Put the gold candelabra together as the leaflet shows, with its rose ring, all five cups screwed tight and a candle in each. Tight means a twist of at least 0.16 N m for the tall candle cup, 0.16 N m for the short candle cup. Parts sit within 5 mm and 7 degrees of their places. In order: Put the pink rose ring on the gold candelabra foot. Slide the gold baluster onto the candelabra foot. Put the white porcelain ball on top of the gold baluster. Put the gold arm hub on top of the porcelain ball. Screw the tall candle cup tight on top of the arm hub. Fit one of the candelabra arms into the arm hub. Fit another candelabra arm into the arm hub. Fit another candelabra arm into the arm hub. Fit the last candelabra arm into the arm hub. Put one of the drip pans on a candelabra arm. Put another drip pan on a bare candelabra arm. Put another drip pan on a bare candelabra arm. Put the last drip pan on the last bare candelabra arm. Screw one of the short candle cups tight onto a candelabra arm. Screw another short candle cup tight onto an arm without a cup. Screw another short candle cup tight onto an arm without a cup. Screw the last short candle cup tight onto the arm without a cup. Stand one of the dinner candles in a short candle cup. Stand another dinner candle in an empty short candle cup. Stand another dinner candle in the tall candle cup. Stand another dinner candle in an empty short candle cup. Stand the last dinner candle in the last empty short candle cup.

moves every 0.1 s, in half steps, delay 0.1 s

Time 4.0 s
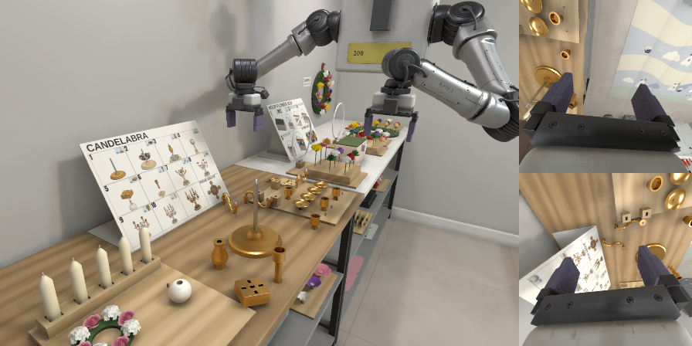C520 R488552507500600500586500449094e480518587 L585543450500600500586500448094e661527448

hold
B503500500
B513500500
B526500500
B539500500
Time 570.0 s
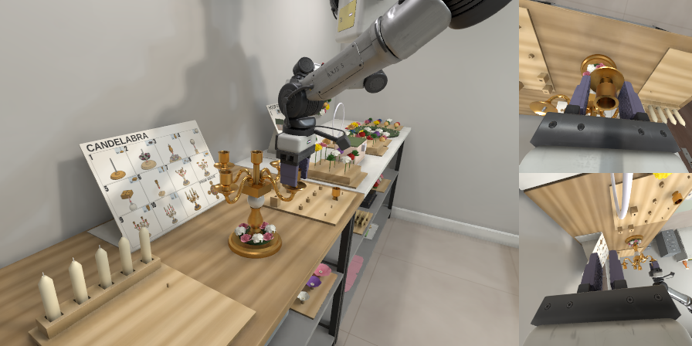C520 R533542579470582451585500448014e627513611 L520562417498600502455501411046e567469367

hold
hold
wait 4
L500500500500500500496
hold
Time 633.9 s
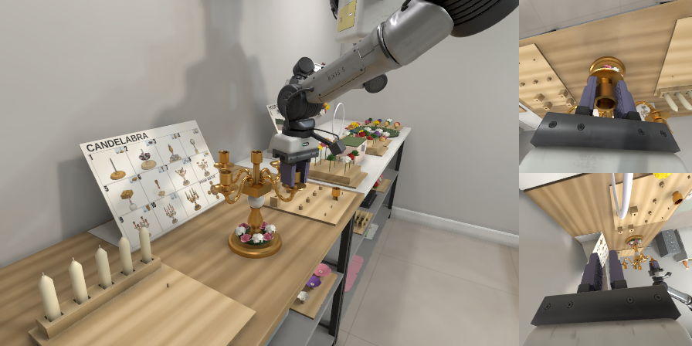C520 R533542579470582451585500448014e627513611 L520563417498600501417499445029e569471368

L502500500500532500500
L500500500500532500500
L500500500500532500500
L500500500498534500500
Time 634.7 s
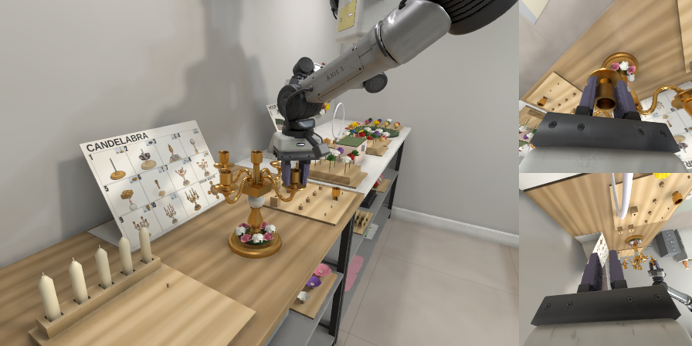C520 R533542579470582451585500448014e627513611 L520563417499600501401499487029e567470368

L500500500500504502500
hold
hold
L500500500500514500500
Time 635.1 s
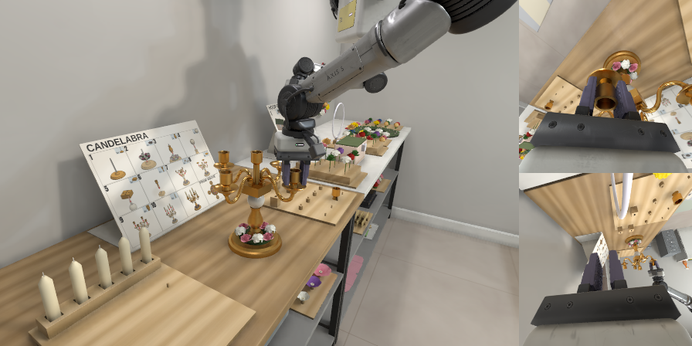C520 R533542579470582451585500448014e627513611 L520563417499600501400499491029e567470368

L500500500500544500500
L500500500500568500500
L500500500500578502500
L500500500500578502500
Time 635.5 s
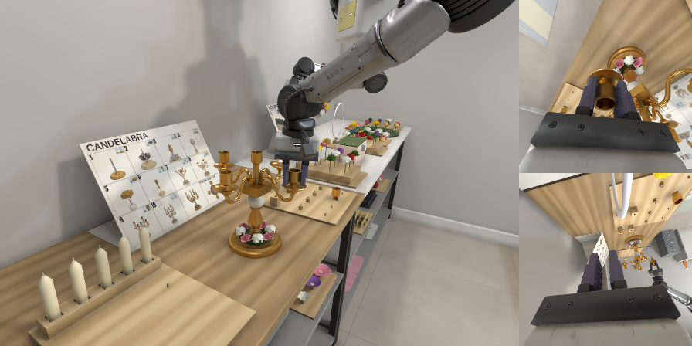C520 R533542579470582451585500448014e627513611 L520563417499600501403499524029e567470368

L500500500500578502500
L500498500498580502500
L500500500500580502500
L500500500500580500500
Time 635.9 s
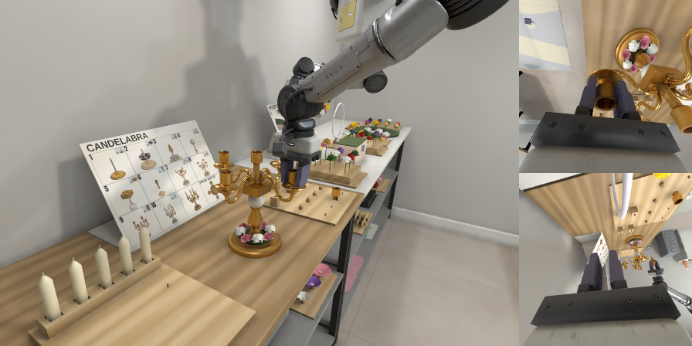C520 R533542579470582451585500448014e627513611 L520563416499600500430499571030e566469368

L500500500500572500505
L500500502500552502500
L498500502500534502500
L498498502502526502500
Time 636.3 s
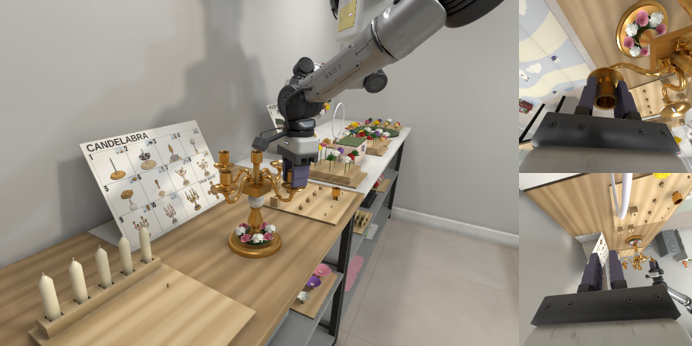C520 R533542578471582451585500448014e627513611 L521563416499600500467500594030e565468368

L498498500502526500500
L498500500500526500500
L500500502500528500500
L500500502502528502500
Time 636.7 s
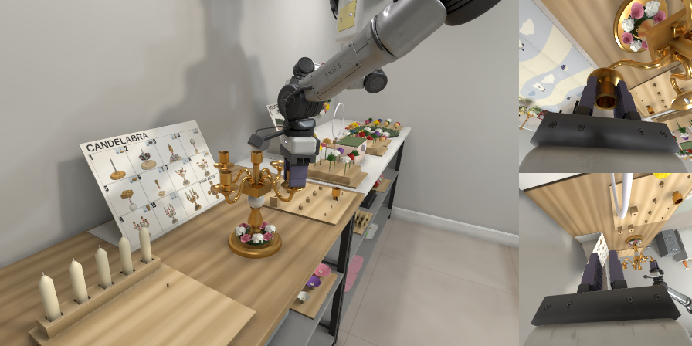C520 R533542578470582451585500448014e627513611 L520563416499600500484500599030e565468367

L500500502502528500500
L498500502502536500500
L497500504502556500500
L500500502500572502500
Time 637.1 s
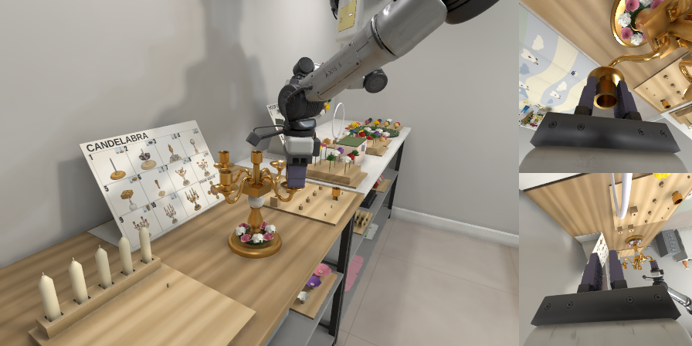C520 R533542578470582451585500448014e627513611 L520563415499600500507500600030e564467367

L502500500500564502500
L500500498500536500500
L500500498500512500505
hold
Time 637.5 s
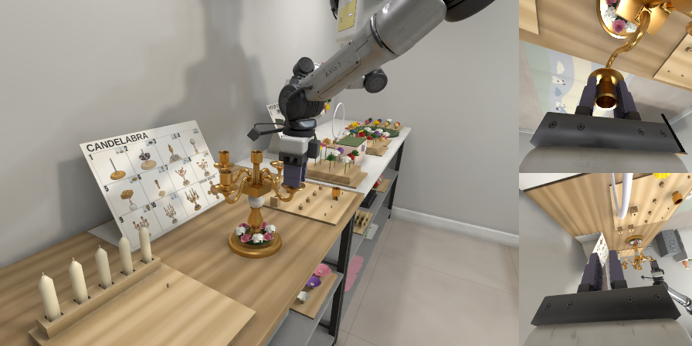C520 R533542578470582451585500448014e627513611 L520563415498600500541500591029e564467367

hold
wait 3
L500500500500500500516
hold
hold
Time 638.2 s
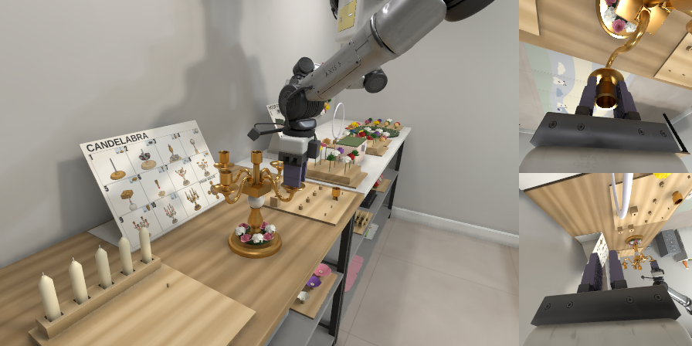C520 R533542579470582451585500448014e627513611 L520563415498600500541501591030e564467367

hold
hold
hold
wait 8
L500500500500490500500
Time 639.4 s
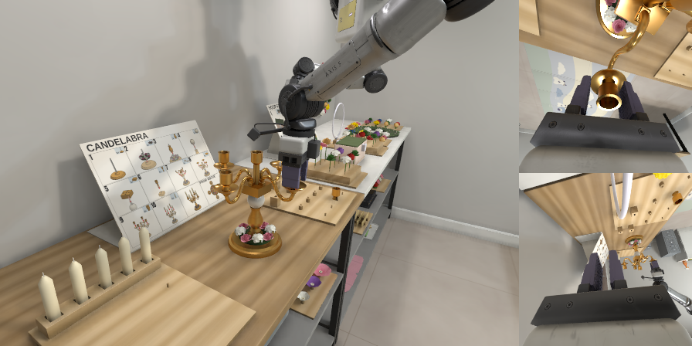C520 R533542579470582451585500448014e627513611 L520563415498600500541501591045e564467367

L500500502500470500500
L500500502500454500500
L500500502502446500500
L498500502502444500500
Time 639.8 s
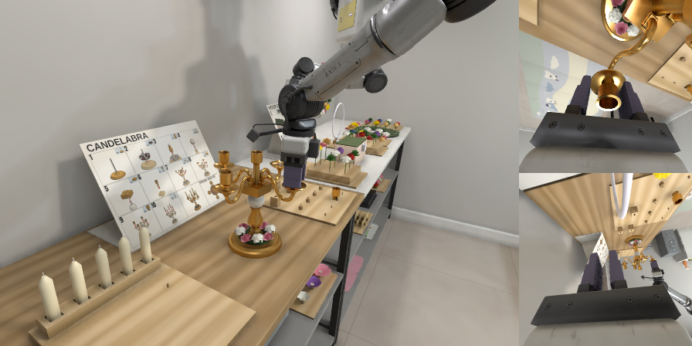C520 R533542579470582451585500448014e627513611 L520563416498600500520501598045e564467367

L498500502500444498500
L498500502500446498500
L500500500500446500500
L500500498500446500500
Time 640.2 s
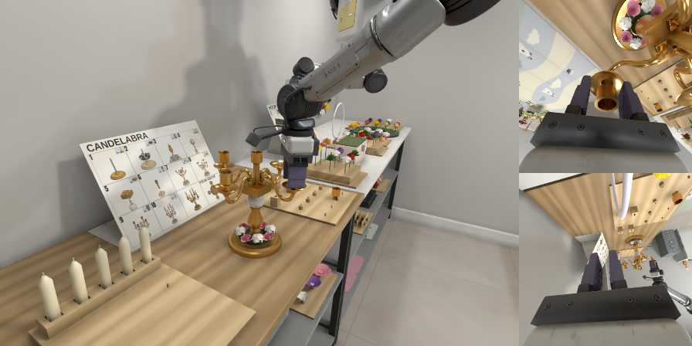C520 R533542579470582451585500448014e627513611 L520563416499600500481500598045e565468367

L500500500500456500500
L500500500500476500500
hold
L500500500
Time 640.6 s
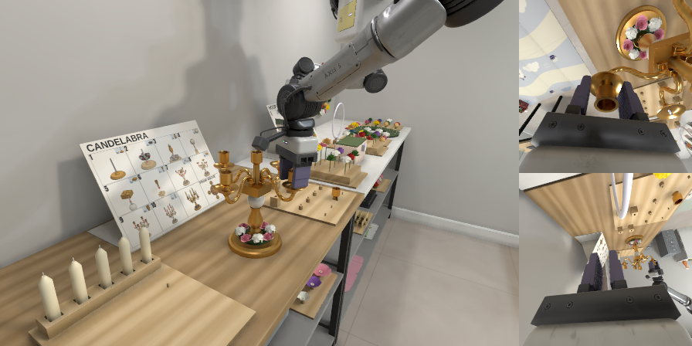C520 R533542579470582451585500448014e627513611 L520563416499600500457500590045e565468367

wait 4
L500500500500500500460
L500500500500500500460
L500500500500500500460
hold
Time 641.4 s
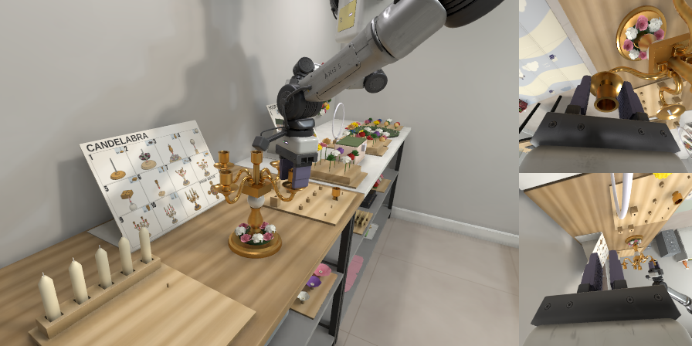C520 R533542579470582451585500448014e627513611 L520563416499600500457500590036e565468368

L500500500500500500464
hold
hold
hold
L502500500
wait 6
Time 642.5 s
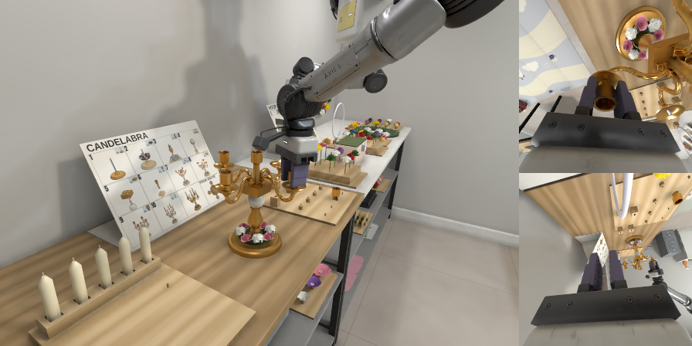C520 R533542579470582451585500448014e627513611 L520563416499600500457500590030e565468368

L500500500
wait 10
L500500500500504500500
L500500500500512500500
L500500500500518500500
L502500500500520500500
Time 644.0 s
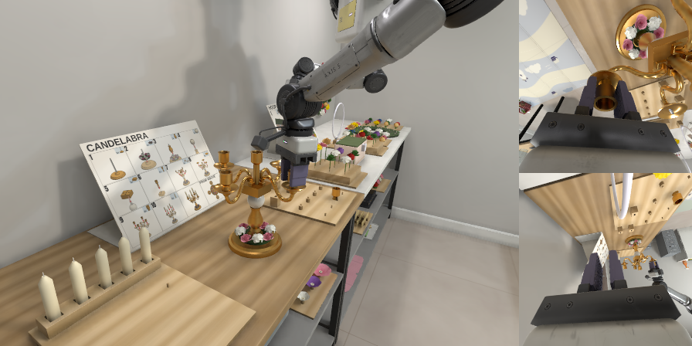C520 R533542579470582451585500448014e627513611 L520563416499600499463500593030e565468368

L502500500500522500500
L500500500500522500500
L498500500500520500500
L500500500500520500500
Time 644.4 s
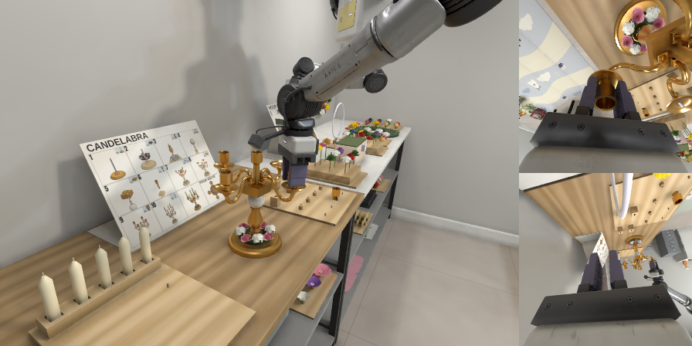C520 R533542578470582451585500448014e627513611 L520563416498600499476500597029e565468367

L502500502502522500500
L500500500500500500500
hold
hold
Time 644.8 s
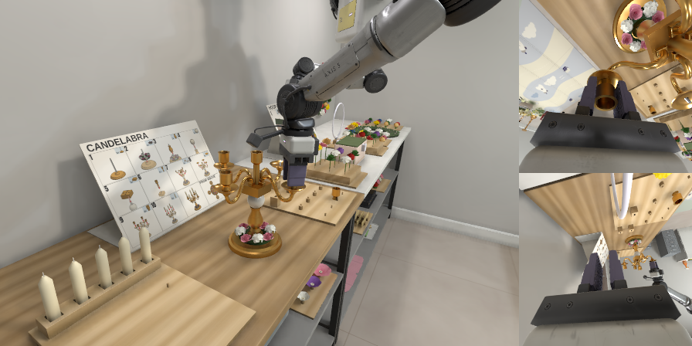C520 R533542579471582451585500448014e627513611 L520563416499600500480500598029e565468367

hold
L498500498
L498500498498498502516
hold
hold
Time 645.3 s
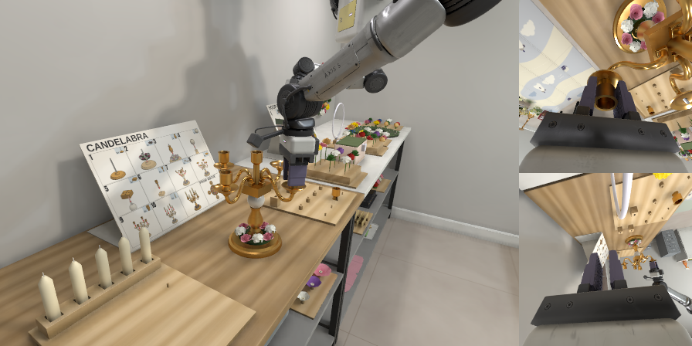C520 R533542579470582451585500448014e627513611 L520563416498600500480500598029e565468367

L498500498500498500500
hold
hold
hold
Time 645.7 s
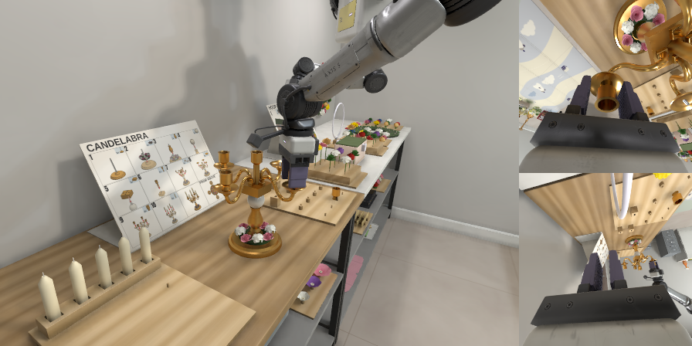C520 R533542579470582451585500448014e627513611 L520563416498600499479500598045e565468367

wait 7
L500492502
L499478504
L497456504
L499438504
L505426509
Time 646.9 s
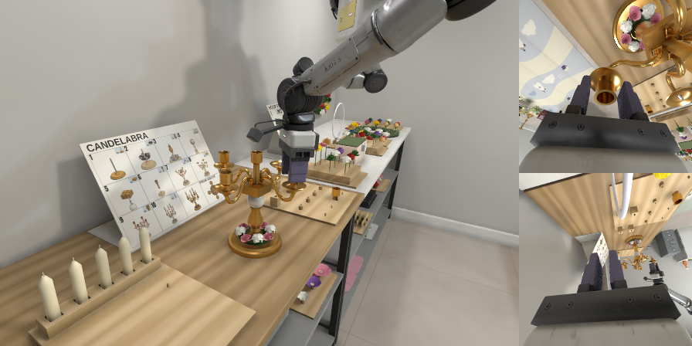C520 R533542579470582451585500448014e627513611 L519557416498600499479500598045e565463366

L515428518500496500500
L526452540500484500500
L538480560500474498500
L548502576500468498500
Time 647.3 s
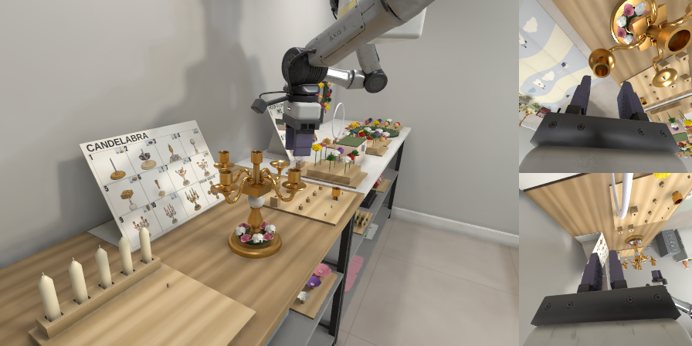C520 R533542578470582451585500448014e627513611 L523545422498600499472500596045e566459365

L549508580500468500500
L549512580502468500500
L549514578502468500500
L549516578500468498500
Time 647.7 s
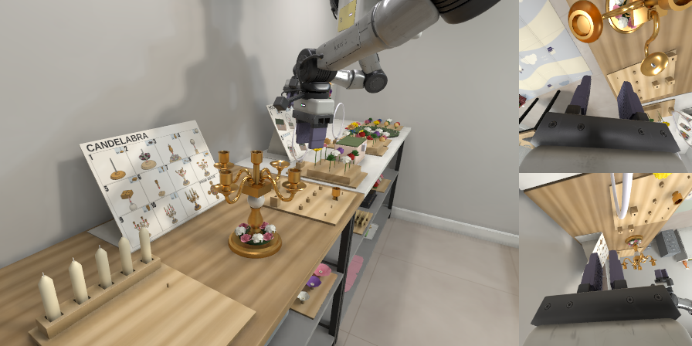C520 R533542579470582451585500448014e627513611 L533546438498600499452500587045e565473369

L549518578500468498500
L545524577500468500500
L546528575500470500500
L544534575500470500500
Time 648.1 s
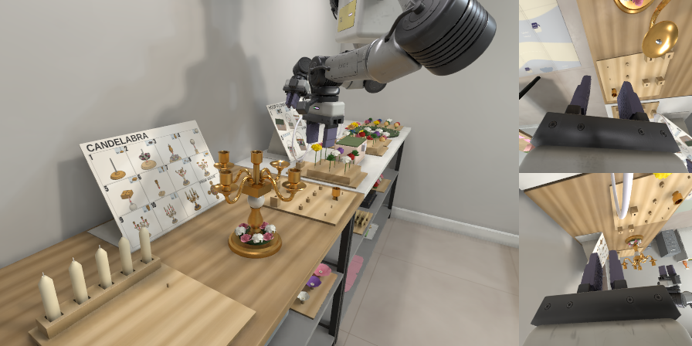C520 R533542579470582451585500448014e627513611 L543551454499600499433500574045e567492378

L544538575500470500500
L542538575500468500500
L542538575502468498500
L540538575502468498500
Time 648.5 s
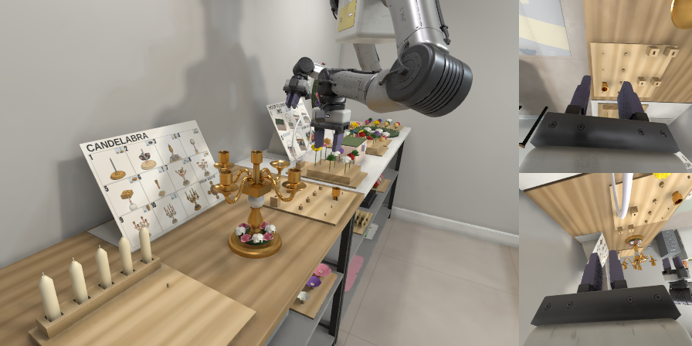C520 R533542579470582451585500448014e627513611 L551558469499600499418500558045e573509392

L540538575500470500500
L541538577500470500500
L542540575500470500500
L538546570500470500500
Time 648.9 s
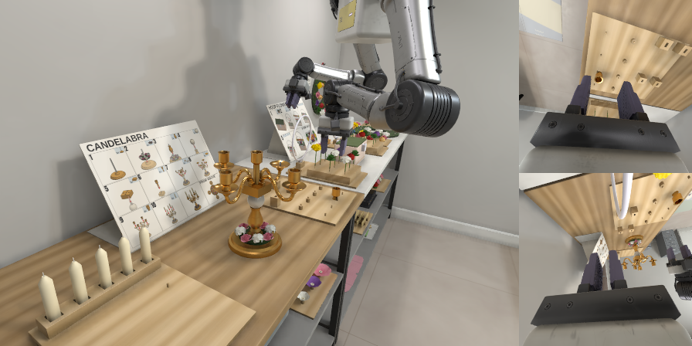C520 R533542579470582451585500448014e627513611 L560566484500600500408500538045e581521407

L535552564500476500500
L532562555502486500500
L528572545
L521580533500498500500
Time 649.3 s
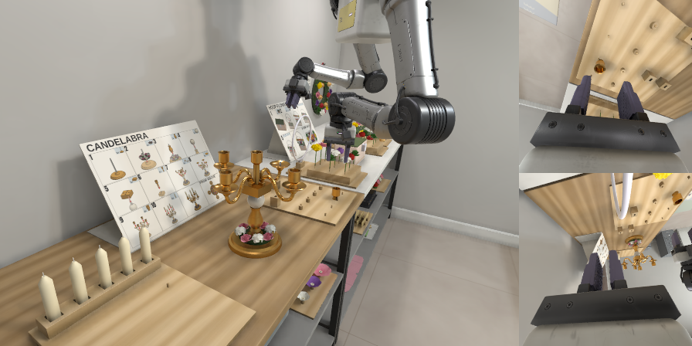C520 R533542579470582451585500448014e627513611 L567578497500600500403500525045e587527419

L516584527
L512580518
L507570507
L502550500
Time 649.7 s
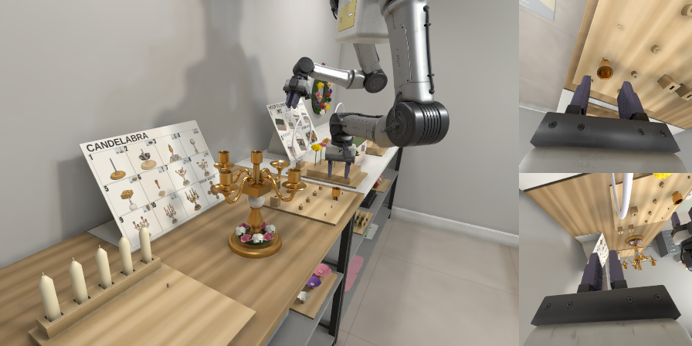C520 R533542579470582451585500448014e627513611 L570594502500600499403500524045e588529425

L500532498
L498514500
hold
hold
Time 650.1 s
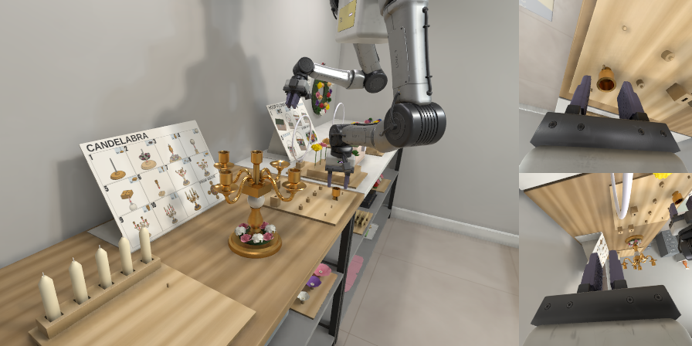C520 R533542579470582451585500448014e627513611 L570600502500600500403500524045e588530426

hold
hold
L500504500
L500510500
L500520500
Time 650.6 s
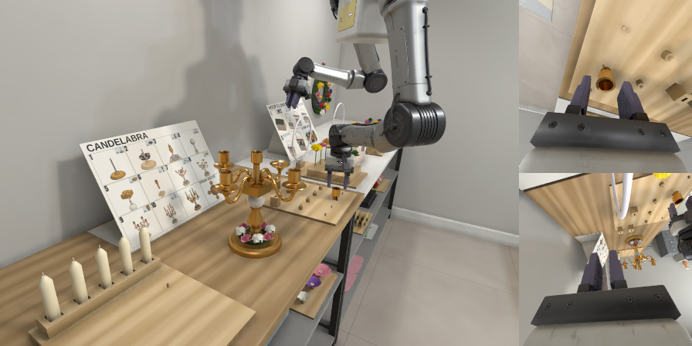C520 R533542579470582451585500448014e627513611 L570601502500600500403500524045e588530426

L498528500
L498532500
L498532500
L500524500
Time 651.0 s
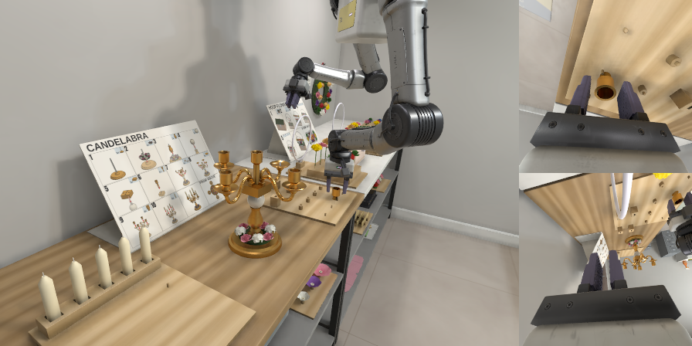C520 R533542579470582451585500448014e627513611 L570606502500600500403500524045e587530428

L500516500
hold
hold
hold
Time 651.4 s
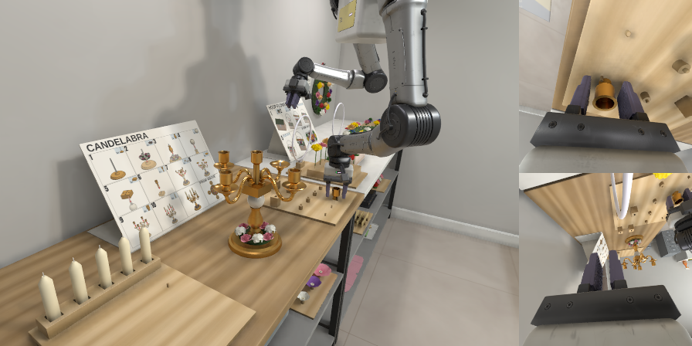C520 R533542579470582451585500448014e627513611 L569609502500600500403500524045e587531429

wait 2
L502500500500502500492
hold
L502500500500500500500
hold
